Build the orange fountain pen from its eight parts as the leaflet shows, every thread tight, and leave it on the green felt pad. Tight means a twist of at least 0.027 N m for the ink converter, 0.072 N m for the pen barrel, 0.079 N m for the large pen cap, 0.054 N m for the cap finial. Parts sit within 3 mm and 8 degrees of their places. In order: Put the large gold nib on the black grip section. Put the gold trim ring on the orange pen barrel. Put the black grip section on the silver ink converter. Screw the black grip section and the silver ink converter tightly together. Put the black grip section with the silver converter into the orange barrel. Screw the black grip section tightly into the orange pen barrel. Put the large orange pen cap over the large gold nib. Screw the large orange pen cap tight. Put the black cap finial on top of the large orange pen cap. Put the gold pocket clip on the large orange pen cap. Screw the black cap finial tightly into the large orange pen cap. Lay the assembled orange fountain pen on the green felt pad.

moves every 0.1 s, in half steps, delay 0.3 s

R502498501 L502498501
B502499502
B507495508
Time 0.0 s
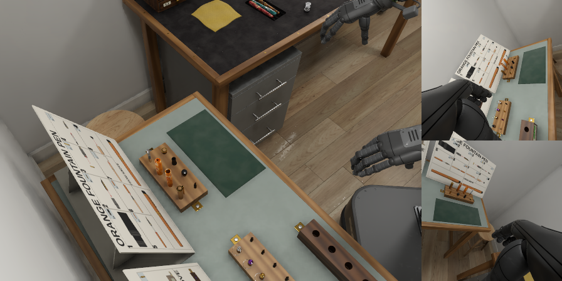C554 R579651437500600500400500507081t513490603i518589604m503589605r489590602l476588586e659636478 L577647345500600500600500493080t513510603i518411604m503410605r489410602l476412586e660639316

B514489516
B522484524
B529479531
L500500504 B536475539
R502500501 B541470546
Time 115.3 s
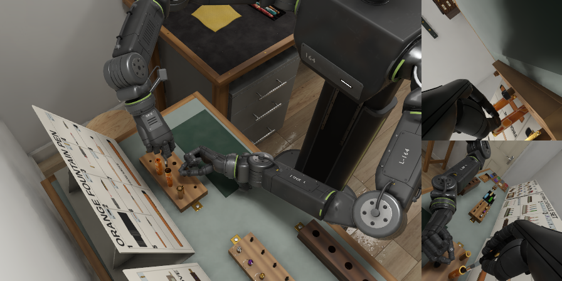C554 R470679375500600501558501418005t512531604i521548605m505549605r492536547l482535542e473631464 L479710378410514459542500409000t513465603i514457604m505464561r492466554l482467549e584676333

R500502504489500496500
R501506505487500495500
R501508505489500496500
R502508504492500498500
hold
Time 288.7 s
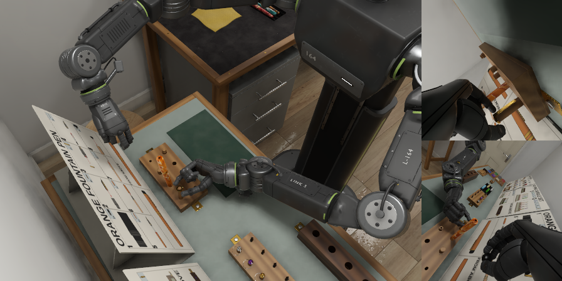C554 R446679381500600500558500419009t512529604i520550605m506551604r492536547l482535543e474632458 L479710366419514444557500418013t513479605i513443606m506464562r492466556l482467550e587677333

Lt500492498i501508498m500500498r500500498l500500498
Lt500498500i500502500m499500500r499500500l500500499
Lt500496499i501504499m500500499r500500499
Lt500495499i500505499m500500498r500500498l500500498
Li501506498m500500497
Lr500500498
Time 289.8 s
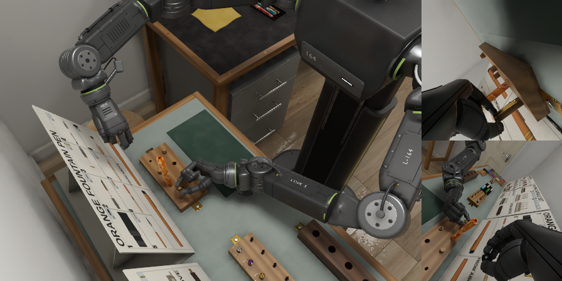C554 R446679381500600500558500419009t512529604i520550605m506551604r492536547l482535543e474632458 L479710366419514444557500418005t513473604i513449605m505464558r492466552l482467546e587677333

hold
hold
L502490501498502499500
L502480501498504499500
L504466500499512502500
L507454499499520502500
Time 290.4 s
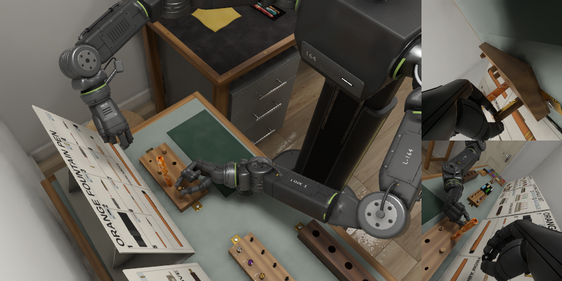C554 R446679381500600500558500419009t512529604i520550605m506551604r492536547l482535543e474632458 L479710366419514444557500418005t513473604i513448605m505463556r492465550l482466545e587677333

L509438500500532500500
L511426501500542500500
L504420505500548500500t500497499i501503499r500500499
L498420508501552498500i500502500
L501512498500490500500t499503501i499496501m500501506r500501506l500501505e493508508
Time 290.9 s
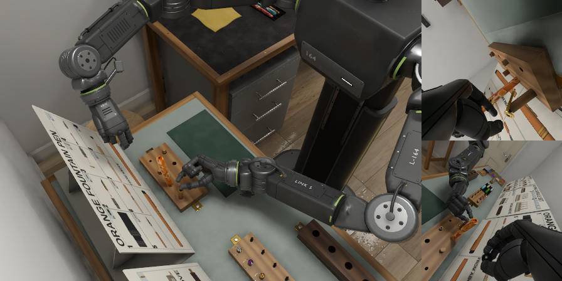C554 R446679381500600500558500419009t512529604i520550605m506551604r492536547l482535543e474632458 L479702367413514453547500412000t514470604i513451604m505463556r492465550l482466545e588672330

Lt500499500i500501500m500501505r500501504l500501504
Lt500498500m500500501r500500502l500500501
Lm500500498r500500498
Lt500497500m500500497
L504500500503498499500t499505501i499495501m500500502r500500502l501501502
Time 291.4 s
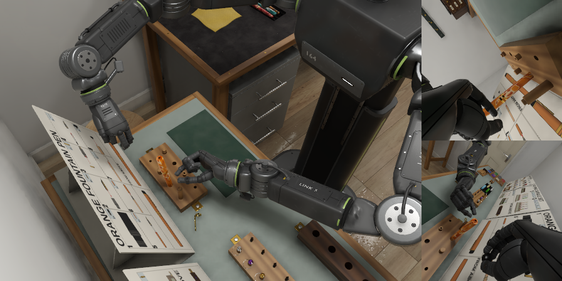C554 R446679381500600500558500419009t512529604i520550605m506551604r492536547l482535543e474632458 L479698367409514461539500408000t513469604i514452604m505464561r492466554l482467549e590668327

L508498498510492494500m500499503r500501502
L513498494519484490500t499507501i499495501r500500502
L519496488532474484500m500500502r500500502l500500501
L523494483542466478500t500503500i500498500
L525494480550462473500
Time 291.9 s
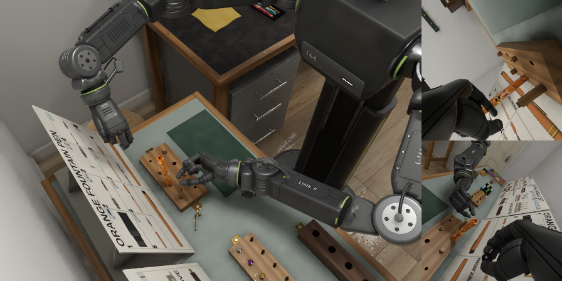C554 R446679381500600500558500419009t512529604i520550605m506551604r492536547l482535543e474632458 L480700366411516457544502410002t513471604i513450605m506463561r492467554l483467549e590669327

L528496479553460472500t500502500i500497500
Rt502510497i500496500 L526496478554458471500e494472490
L526498478554458471500t500502500i499497500
L522500478554458471500
L519504479554458471500t500502500
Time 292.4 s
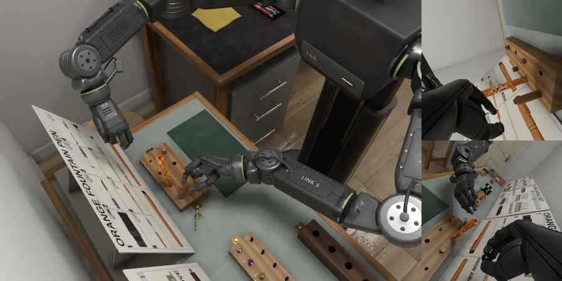C554 R446679381500600500558500419009t513529604i520550605m506551604r492536547l482535543e474632458 L485700362427543447564518426007t512475604i513447605m506463562r492466556l482467550e590665325

L515510481554458471500
Rt501509497i498495498m499495498 L513514482554458471500t500502500i500499500
L509520484554458471500
L504524484554456471500i500498500e480496507
L502528485554456471500
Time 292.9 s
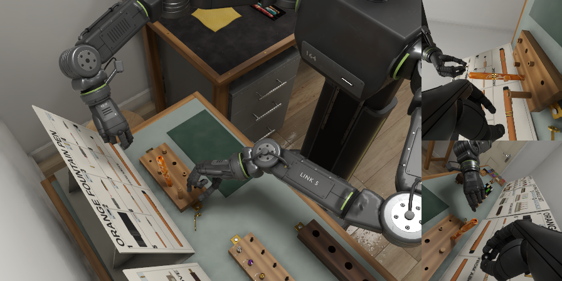C554 R446679381500600500558500419008t513530604i521551606m506551604r492536547l482535543e474632458 L489702358453574452586525455011t512477604i513444605m506463562r492466556l482467550e589662324

L500530484553458472500t500501500
L501530487550460473500
L501534489545466477500
L502542492532474484500
L501550494
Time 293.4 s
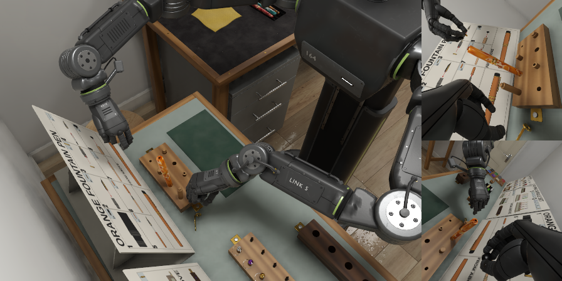C554 R446679381500600500558500419008t513530604i520551605m505550604r492536547l482535543e474632458 L490708355481594473598517490013t512479604i513443605m506463562r492466556l482467550e586661326

L501554498
Rt500509497m500496499 L502548501503498499500
L502534501
hold
hold
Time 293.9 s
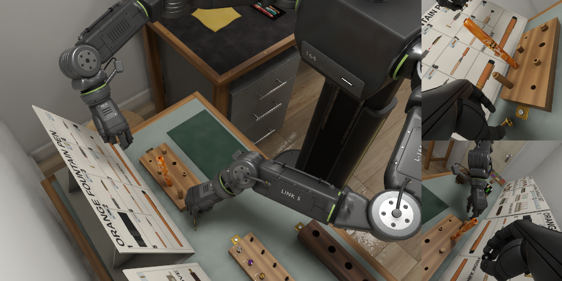C554 R446679381500600500558500419008t513530604i520551605m505550604r492536547l482535543e474632458 L490717355493599488600508506013t512479604i513443605m506463562r492466556l482467550e585665328

hold
hold
L501508503e495498501
L499516502
L499522502t501496500i501502500r500500499
L500522500t500499500i500500501r499500500
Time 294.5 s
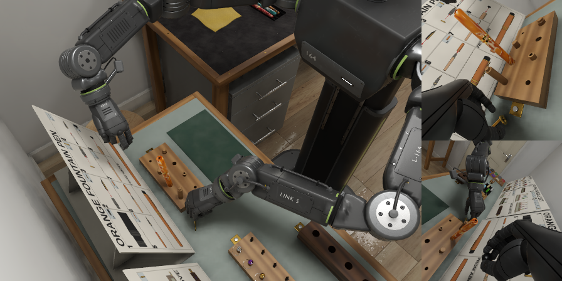C554 R446679381500600500558500419008t513530604i520551605m505551605r492536547l482535543e474632458 L490720355493599489600508506013t512479604i513443605m506463562r492466556l482467550e585667329

Lt500497500i500502500
Rt499508497 Lt500502500i499500500
hold
Li500499500
hold
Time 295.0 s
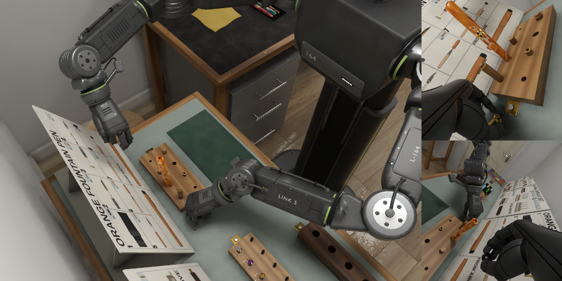C554 R446679381500600500558500419008t513530604i520551605m505551605r492536547l482535543e474632458 L490724355493599489600508506011t513477604i513443605m506463562r491466555l482467550e584668329

hold
Lt500495500i500504500
hold
Li500504500
Lt500496500i500504500
Lt500497499i500504499r501500499
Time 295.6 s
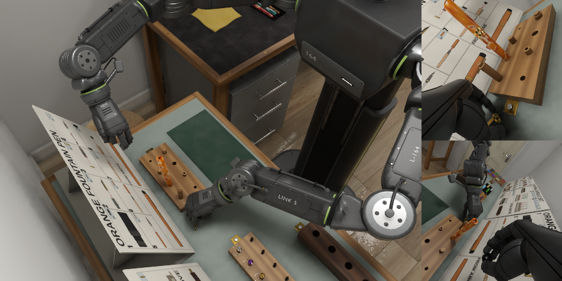C554 R446679381500600500558500419009t512530604i520551605m505551605r492536547l482535543e474632458 L490724355493599489600508506012t513478604i513443605m506463562r491466555l482467550e584668330

Lt501494498i501506498m500500497r501500498l500500498
hold
Lt501494499i501506499r500500497
Lt500494499m500500497l501500498
Lr500500498
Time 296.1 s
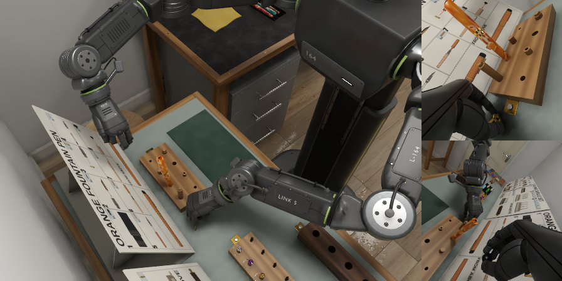C554 R446679381500600500558500419009t512530604i520551605m505551605r492536547l482535543e474632458 L490724355493599489600508506005t513473604i513448605m506463562r492466555l482467549e584668330

L502500501m500500497r500500498l500500498
hold
Rt501508498m500495498
Lm500500499r500499499l500499499
hold
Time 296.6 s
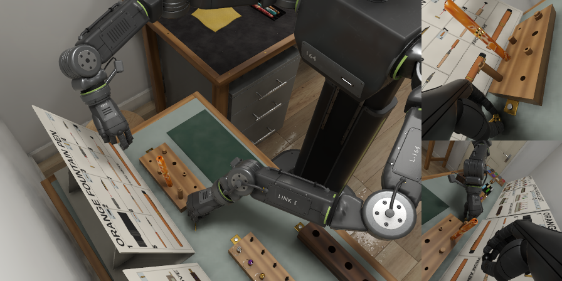C554 R446679381500600500558500419009t512530604i520551605m505551605r492536547l482535543e474632458 L490724355493599489600508506004t513473604i513449605m506463557r492467551l483467546e584668330

hold
L503492502t501494498r499499499l500499499
L503486502
L503476502
L502468501
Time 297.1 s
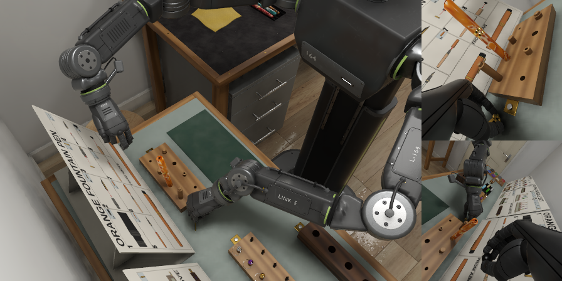C554 R446679381500600500558500419009t512529604i520550605m505550605r492536547l482535543e474632458 L490724355493599489600508506004t512473604i513449605m506463555r492466550l482466545e584669330

L502458501
L502450501
L502448501
L503452499
L503466499
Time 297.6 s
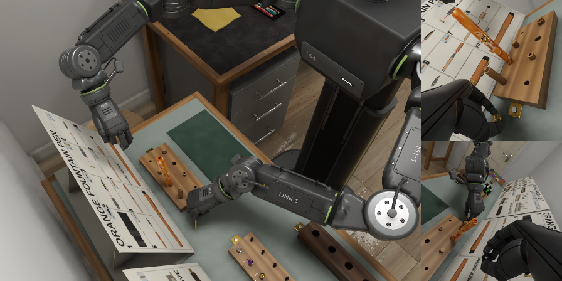C554 R446679381500600500558500419009t512529604i520550605m505550605r492536547l482535543e474632458 L490720355493599489599508506004t513472604i513449605m506463555r491465549l482465544e584667329

hold
hold
Lt500498500i500502499
Lt499504502i499496501m499500507r500501506l501502506
Lt500503501i500499500
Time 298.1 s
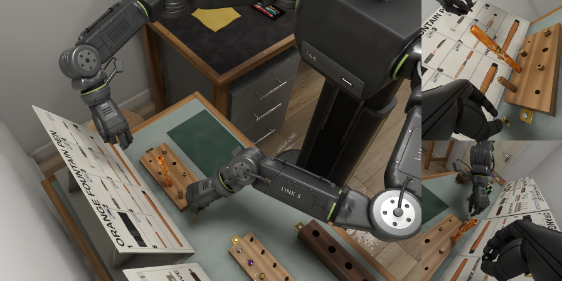C554 R446679381500600500558500419009t512529604i520550605m505550605r492536547l482535543e474632458 L490712355493599489599508506000t513469603i514453604m506463555r491465549l482465544e584663327

Lt500499500i500503500m500500503r500500503l500501503
Lm500500497r500500498l500500498
Lt500497499m500500497l500500498
Lt500497499i500501499m500500497r500500498l501500498
Lt499504501i499493501m500500502r500500502l500500502
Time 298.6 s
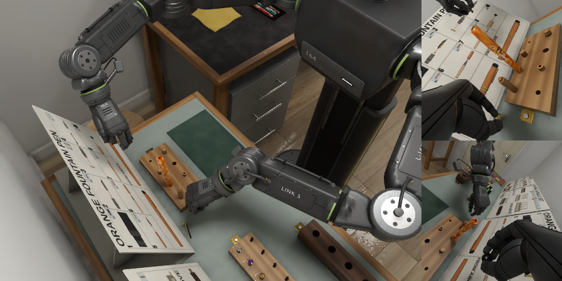C554 R446679381500600500558500419009t512529604i520550605m505550605r492536547l482535543e474632458 L490712355493599489600508506000t513470604i514453604m505463561r491466554l482467549e584663327

Lm500500502r500499503
L500498500500504500500t499505502
L498498496496514502500m500500502r500500502l500500501
L492500493494528503500m500500502l500500501
L488502489491544504500
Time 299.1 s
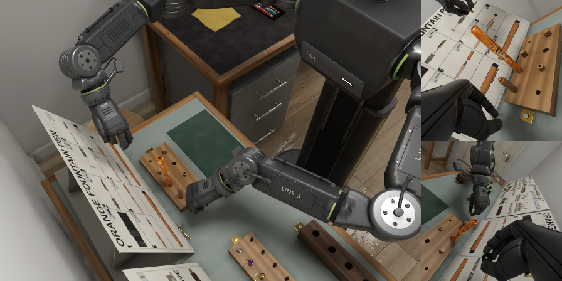C554 R446679381500600500558500419009t512529604i520550605m505550605r492536547l482535543e474632458 L490712355493599489600508506000t513470604i513451605m505463559r491466553l482467549e584663327

L483502486488558505500t501501499i500499500m500500501
L479500484487566506500
Rt502509497i499495498 L478500483486570508500t500501500i499498501
L478502483486570508500i500499500
L478506483486566508500i500499500
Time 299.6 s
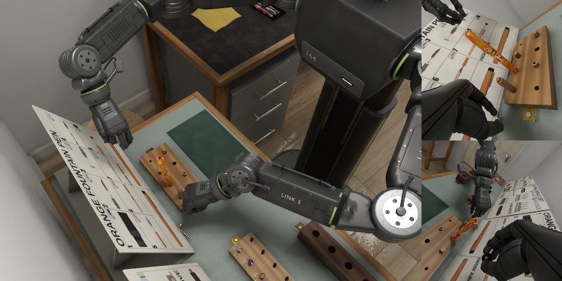C554 R446679381500600500558500419009t512529604i520550605m505550605r492536547l482535543e474632458 L488713353489598486599509486004t512472605i513449605m505463562r491466555l482467550e584661326

L478514483487558506500
L479524484490548506500
L482534487493538505500
L488538493494530506500
L493528496
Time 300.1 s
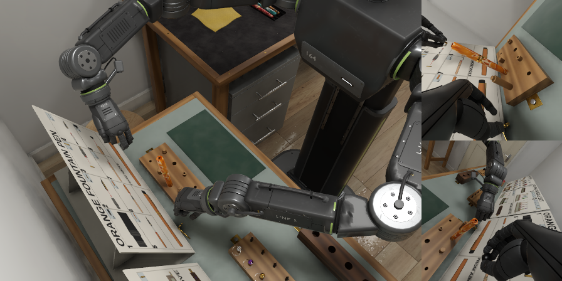C554 R446679381500600500558500419008t513530604i520551605m505550605r492536547l482535543e474632458 L483714350479597485582509443005t512474605i513448605m505463562r491466555l482467550e581656326

hold
hold
Rt500508497
hold
hold
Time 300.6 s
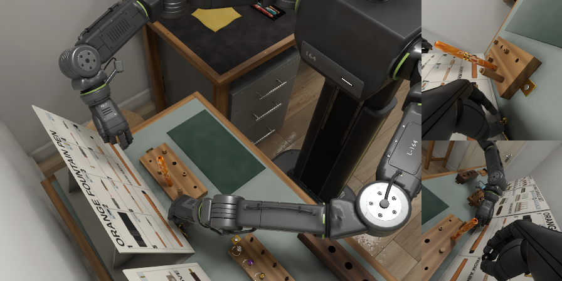C554 R446679381500600500558500419008t513530604i520551605m505550605r492536547l482535543e474632458 L480720348473595486569509429005t512474605i513448605m505463562r491466555l482467550e578661330

L500506500
L498514499
L497518498
L497520498
L498520499
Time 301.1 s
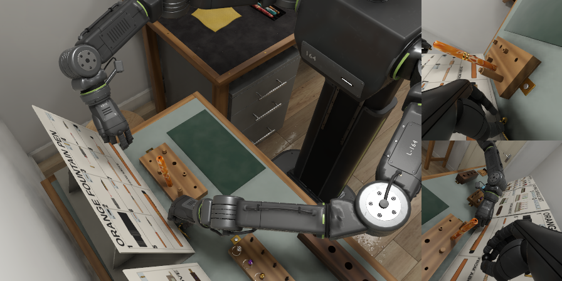C554 R446679381500600500558500419009t513529604i520550605m505550605r492536547l482535543e474632458 L480720348473595486569509428005t512474605i513448605m505463562r491466555l482467550e578661330

L499518497498500499500
hold
hold
L502502501t500501500
Lt500497500i500502500
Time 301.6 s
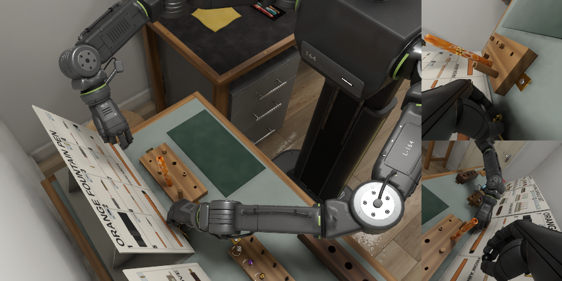C554 R446679381500600500558500419009t513529604i520550605m505550605r492536547l482535543e474632458 L479724347473595486569509428005t512474605i513448605m505463562r491466555l482467550e577664332

Lt500495500i500504500
Li500504500
Lt500494500i500505500
Lt501494500i501505500
Lt501494500i501505500
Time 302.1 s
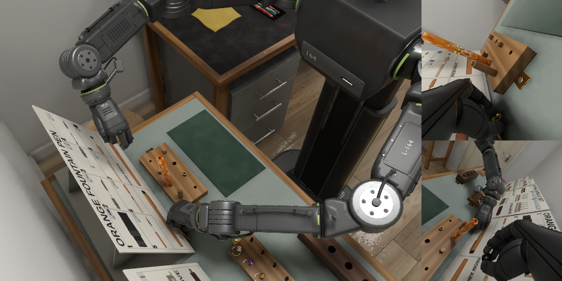C554 R446679381500600500558500419009t513529604i520550605m505550605r492536547l482535543e474632458 L479725347473595485569508428003t512472605i513449605m505463562r491466555l482467550e576664332

Li500504500
Lt502493498i501505499m500500499r500500499l500500499
Li501505498m500500497r500500498l500500498
Lt502492498i501506498l501500498
Lm500500497r500500498l501500498
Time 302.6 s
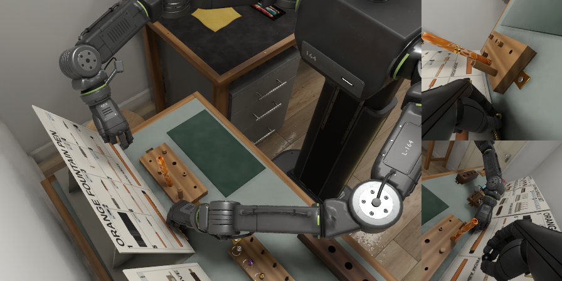C554 R446679381500600500558500419009t513529604i520550605m505550605r492536547l482535543e474632458 L479725347473595485569508428000t511466605i514455606m505463562r491466555l482467550e576664332

Lm500500498r500500498
Lr500500498l500499499
Rt499509498
hold
hold
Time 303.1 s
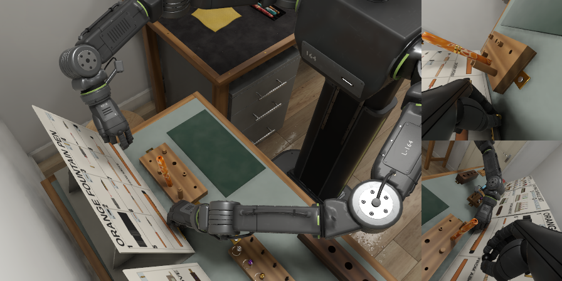C554 R446679381500600500558500419009t513529604i520550605m505550605r492536547l482535543e474632458 L479725347473595485569508428000t512464605i514457606m505463558r491466553l483467547e576664332

L508500507
L513498510e506494494
L521496512
L525494512
L531492511
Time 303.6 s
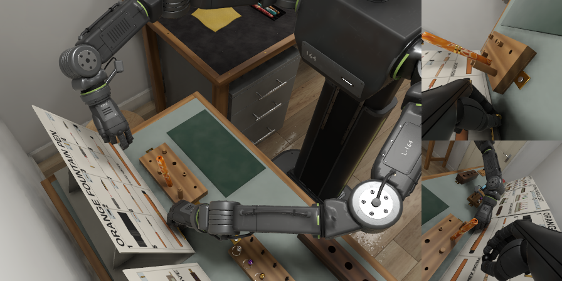C554 R446679381500600500558500419009t511529604i520550605m505550605r492536547l482535543e474632458 L479725347473595485569508428000t511464605i514456606m505463558r491466552l482466547e576664332

L537494512
L541496509
L542498510
Rt501509497 L542498508
L541498509
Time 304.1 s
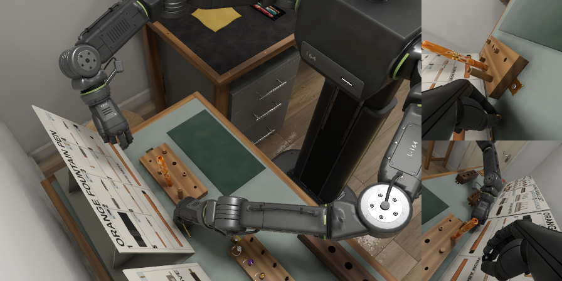C554 R446679381500600500558500419009t511529604i520550605m505550605r492536547l482535543e474632458 L483724349473595485569508428000t511464605i514456606m505463558r491466552l482466547e580662329

L530498508
hold
hold
hold
hold
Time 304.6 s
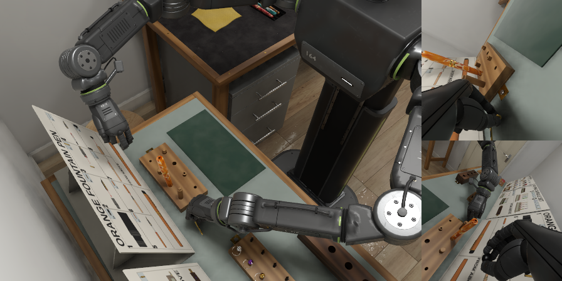C554 R446679381500600500558500419008t512529604i520550605m505550605r492536547l482535543e474632458 L491724350473595485569508428000t511464605i514456606m505463558r491466552l482466547e587661325

L503498499505508499500
L501500498508518498500
L502500497513530498500
L502500497517538498500
L500498496520542497500
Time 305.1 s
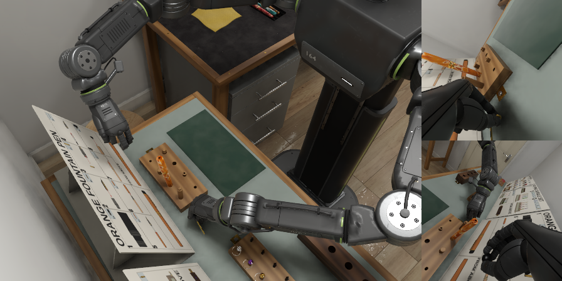C554 R446679381500600500558500419008t512529604i520550605m505550605r492536547l482535543e474632458 L491724351473595487568509427000t511464605i514456606m505463558r491466552l482466547e587661325

L499498497520544497500
L500498500517538498500
L502498501514530499500t501496499i501504499l500500499
Lt500499500i500501500l500500499
Rt502509497 L502498501504510500500t500501500i500499500l500500501
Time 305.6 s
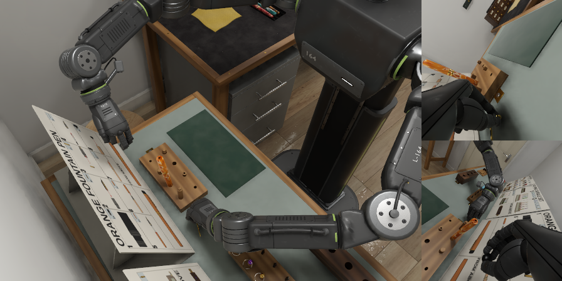C554 R446679381500600500558500419008t512529604i520550605m505550605r492536547l482535543e474632458 L491724350475597504548516414000t512464605i514457606m505463558r491466552l482466547e584667329

Lt500501500l500500501
L502498501t501502500i500498500
Lt500502499i499496500
Lt501503499i499492500
Lt500504499i498491500
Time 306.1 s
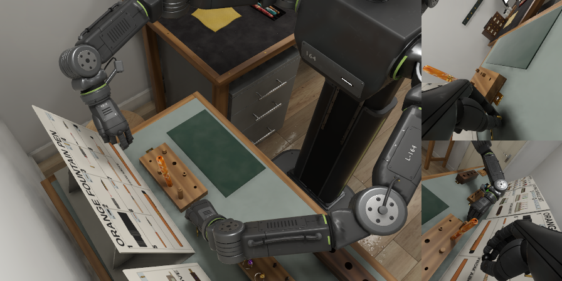C554 R446679381500600500558500419008t512529604i520550605m505550605r492536547l482535543e474632458 L491724351476596512538521410000t511466605i514457605m505463558r491466551l482466547e580668332

Li499495499m500500501r500500501
Lt501501500i500499500m500500502r500500502l500500501
Lt501503500i500498500
Lm500500502r500500502l500501502
Lt501503500i500499500m500500502r500500502
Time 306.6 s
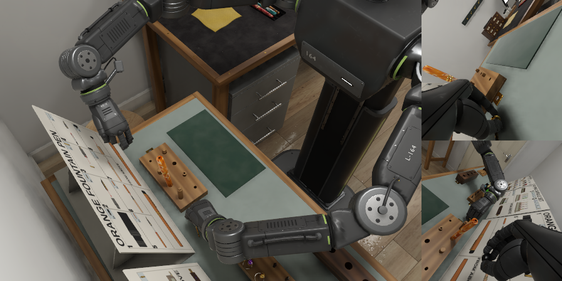C554 R446679381500600500558500419008t513529604i520550605m505550605r492536547l482535543e474632458 L491724350476596512538521410001t511470604i513450605m505463559r491466552l482466547e580668332

Ll500500501
Lt501505500i500497500m500500501l500500501
Lt501506501m500500501
Lt501506501
Li499499500
Lt500505501
hold
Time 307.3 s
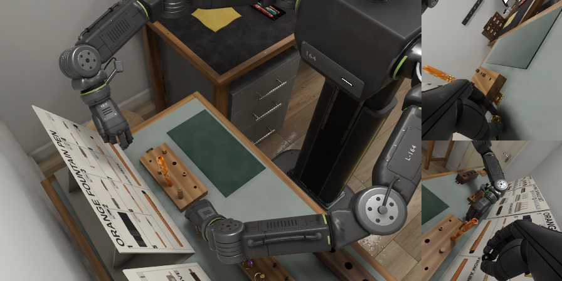C554 R446679381500600500558500419008t513529604i520550605m505550605r492536547l482535543e474632458 L491724350476596512538521410006t513474604i513447605m505463562r491466555l482467550e579668332

L503498499t500506501i500499500
L503486499
L503472499500498500500t501507500i500498500e500482491
L502466501500492500500t501504500
L501468503501484498500t500499500
L502480501501466498500t500497500
L502486501502448497500t499497500i500499500
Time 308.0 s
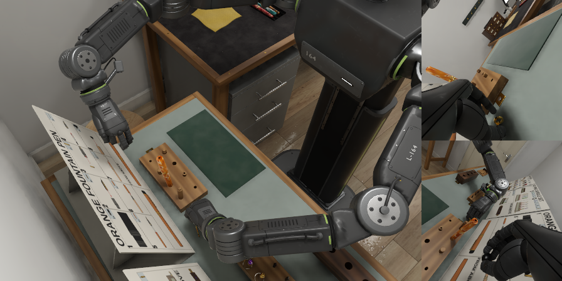C554 R446679381500600500558500419008t513529604i520550605m505550605r492536547l482535543e474632458 L491722350476596511539520410014t513481605i513445605m505463562r491466555l482467550e580668331

Rt500509497i499496499m500495497 L502492501502432497500
L501494503503422495500e534460469
L502496504503418495500
L503494506505418496500i500499500e514460480
L502494508506420497500
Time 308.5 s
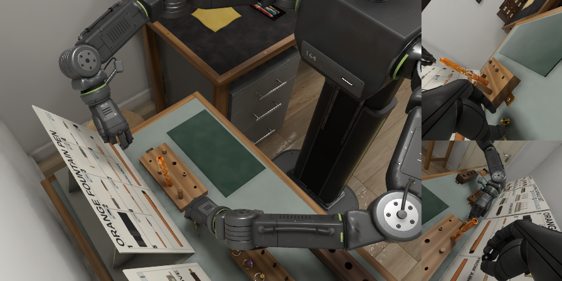C554 R446679381500600500558500419009t512529604i520550605m505550604r492536547l482535543e474632458 L491719350476597504563519425012t513478605i513444605m505463562r491466555l482467550e586664327

L500494509505418499500t500501500
L497494505503416499500
L496492502501414498500
L497492498501412498500
L497492498501412498500i499499500
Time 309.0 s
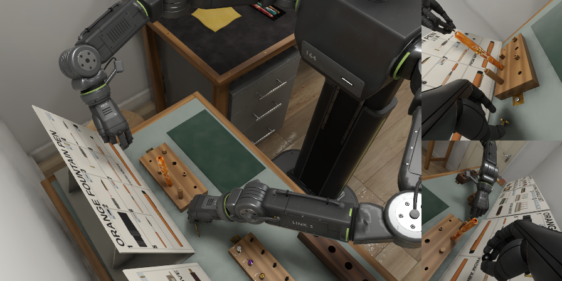C554 R446679381500600500558500419009t512529604i519550605m505550604r492536547l482535543e474632458 L491719351481598494594516469013t512478605i513443605m505463562r491466555l482467550e590659323

L497494498500414496500
L498496499500420496500i500499500e452532540
L498496499500434496500
L502498501499448497500
L502498501499468497500
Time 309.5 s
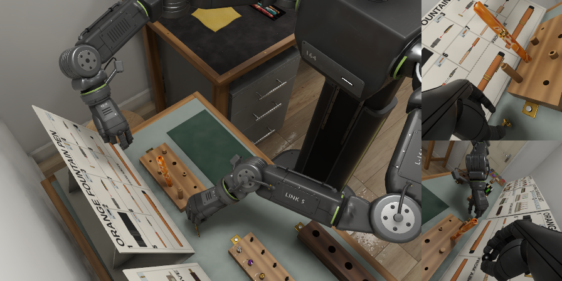C554 R446679381500600500558500419009t512529604i519550605m505550604r492536547l482535543e474632458 L490718350489599487596514524013t512479605i512443605m505463562r491466555l482467550e588670329

hold
hold
hold
L503498499500498500500
hold
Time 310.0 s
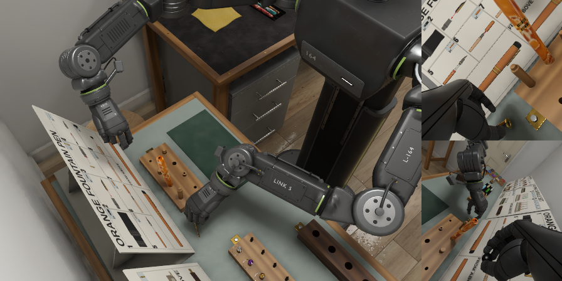C554 R446679381500600500558500419009t512529604i519550605m505550604r492536547l482535543e474632458 L490718350494599485586513550014t512479605i513442605m505463562r491466555l482467550e581673334

hold
L502504501500506500500
L502508501500514500500
L503514502500524500500
L503518502500532500500
L503518502500532500500
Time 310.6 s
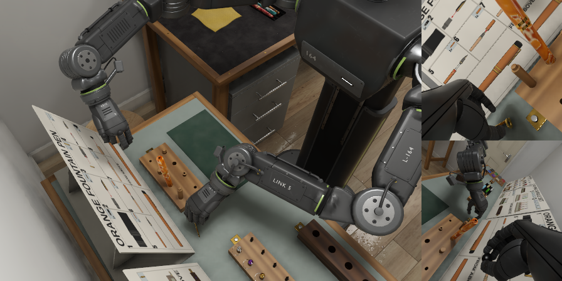C554 R446679381500600500558500419009t512529604i519550605m505550604r492536547l482535543e474632458 L490718350495599485586512550014t512479605i513442605m505463562r491466555l482467550e581673334

Rm501496499 L502518501500530500500
L502516501500520500500
L502516501500514500500i500501500
L503518499
L503518499
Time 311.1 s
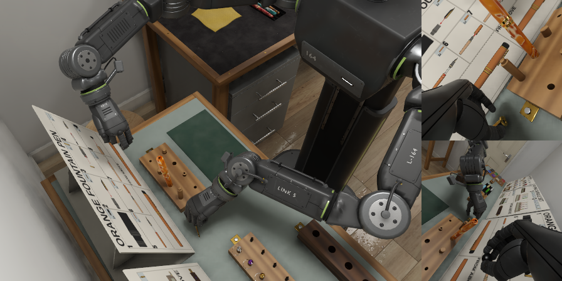C554 R446679381500600500558500419009t512529604i519550605m505550604r492536547l482535543e474632458 L490721350492599486593512534014t512479605i513442605m505463562r491466555l482467550e584673332

hold
hold
hold
Lt501500500
hold
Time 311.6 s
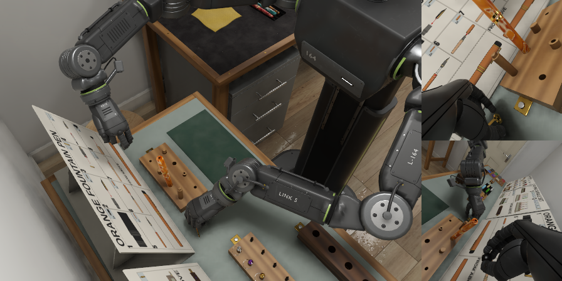C554 R446679381500600500558500419009t512529604i519551605m506551605r492536547l482535543e474632458 L490724350492599486595512528013t512479605i513443605m505463562r491466555l482467550e585674332

hold
L502504501
L503506502
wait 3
Lt502501500
hold
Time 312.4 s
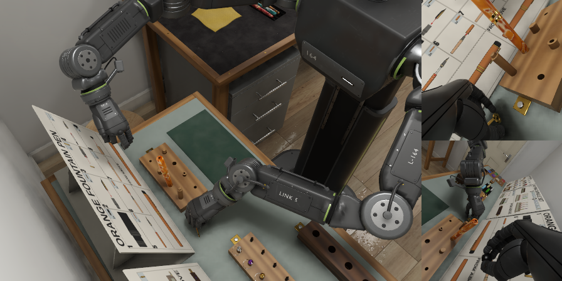C554 R446679381500600500558500419009t512529604i519551605m506551605r492536547l482535543e474632458 L490724351492599486595512528012t512478604i513443605m505463562r491466555l482467550e585674332

Lt503501500
Lt503501501
hold
hold
L500508500t503502501
hold
Lt504502501
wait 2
Rt501510497m499495498 L500512500
L500514500
hold
Lt505502500
hold
